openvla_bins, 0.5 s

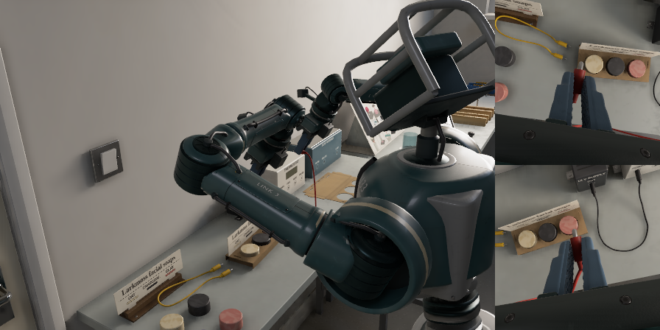R 151 -46 1348, -36 71 60, 60 -32 74, 11. L 14 33 1168, -36 71 61, 60 -32 73, 11. Base. Camera 1604, -4 -93 -37

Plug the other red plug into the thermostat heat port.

125 127 126 128 124 126 1 125 127 125 128 123 126 1 128 128 128
